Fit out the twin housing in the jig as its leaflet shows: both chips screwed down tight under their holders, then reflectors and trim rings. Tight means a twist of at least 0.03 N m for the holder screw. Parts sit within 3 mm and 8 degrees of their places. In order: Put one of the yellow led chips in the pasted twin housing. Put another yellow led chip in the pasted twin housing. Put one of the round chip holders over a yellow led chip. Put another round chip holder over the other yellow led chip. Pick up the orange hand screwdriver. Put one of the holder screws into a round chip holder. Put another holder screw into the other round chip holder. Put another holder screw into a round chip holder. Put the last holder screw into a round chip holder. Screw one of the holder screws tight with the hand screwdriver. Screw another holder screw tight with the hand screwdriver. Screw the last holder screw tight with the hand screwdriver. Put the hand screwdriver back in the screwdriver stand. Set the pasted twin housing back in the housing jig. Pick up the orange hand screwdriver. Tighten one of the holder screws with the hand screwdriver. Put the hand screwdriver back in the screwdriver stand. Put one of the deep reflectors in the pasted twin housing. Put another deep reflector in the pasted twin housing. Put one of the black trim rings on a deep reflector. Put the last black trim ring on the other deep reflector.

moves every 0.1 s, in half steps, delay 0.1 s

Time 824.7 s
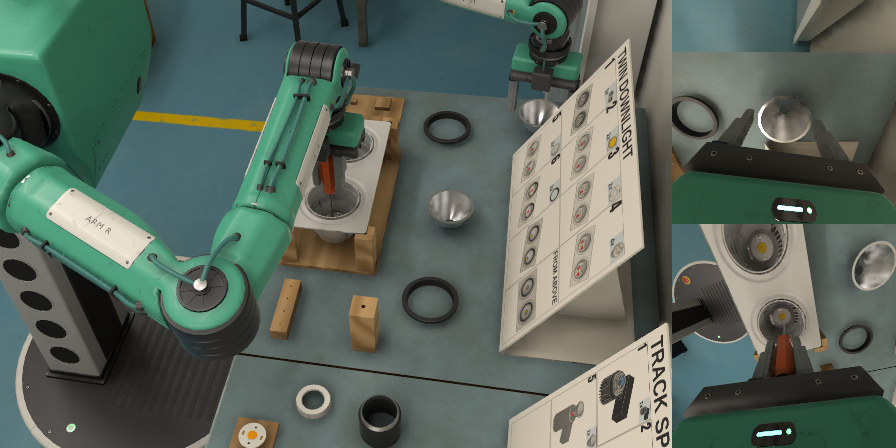C548 R486737484500600500595500469025e454698398 L577760545500600500594500465086e495703590

R498506499500556500500
R496506499500556500500
R496508499500556500500
R496506499500556500500
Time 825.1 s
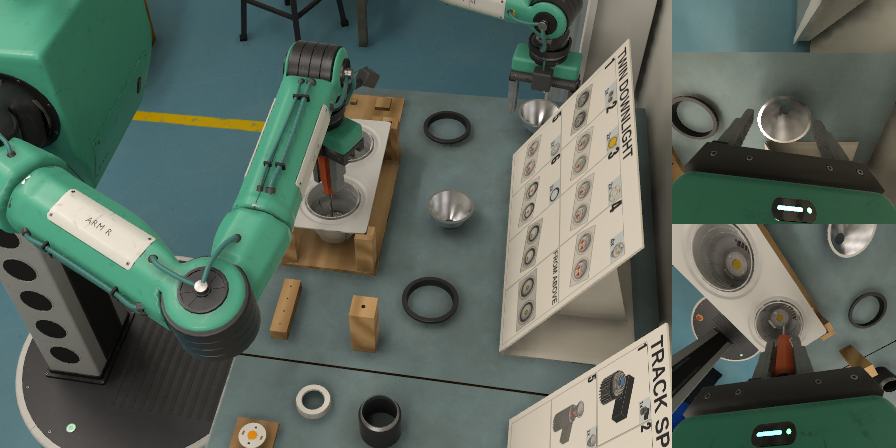C548 R485737484501600501575500434025e454699398 L578760545500600500594500465086e495703590

R498506499499554502500
R498508499499546502500
R496508499500534500500
R498506499500524500500
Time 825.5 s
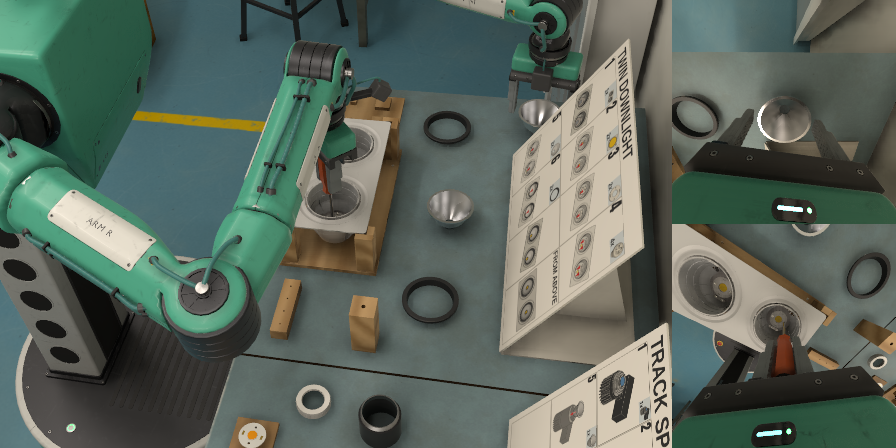C548 R486737484501600500548500412025e454700398 L578760545500600500594500465086e495703590

R500506500499520502500
R500506500499518502500
R497506501498518499500
R496508500499518497500
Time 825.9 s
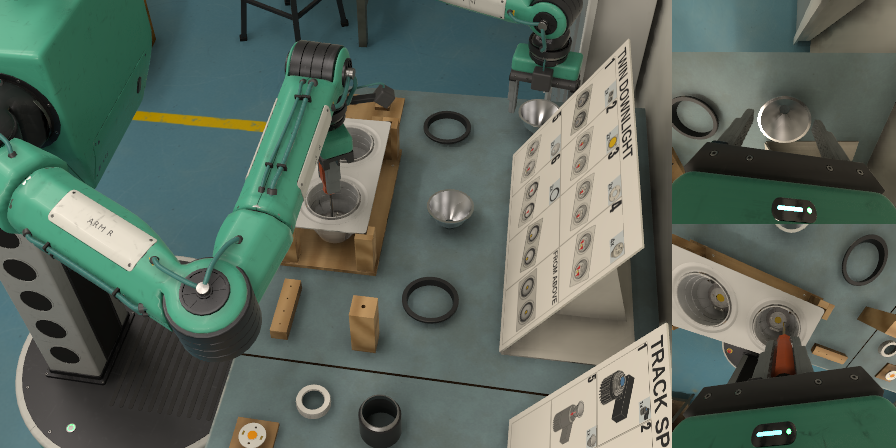C548 R486737484500600500535500406025e455700398 L578760545500600500594500465086e495703590

R498506499500518500500
R498506499500520500500
R498506499500520500500
R498508499500518500500
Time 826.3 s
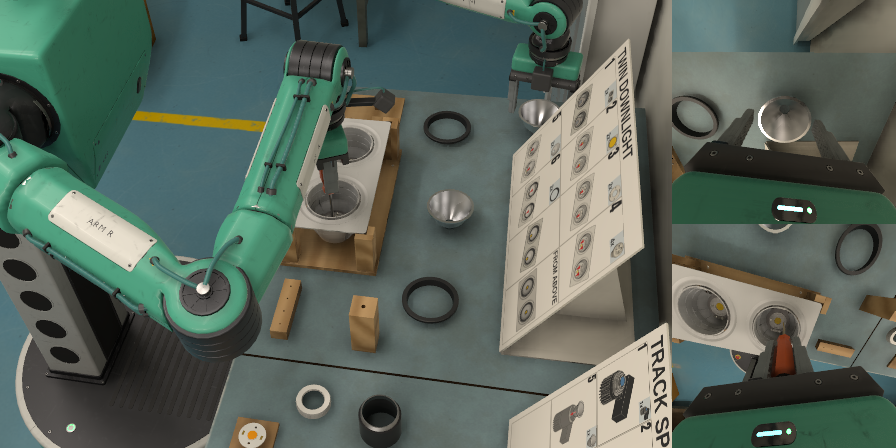C548 R486737484501600500522500402025e455701398 L578760545500600500594500465086e495703590

R498506499500518500500
R496506499500526500500
R496506499500542500500
R496508499500552500500
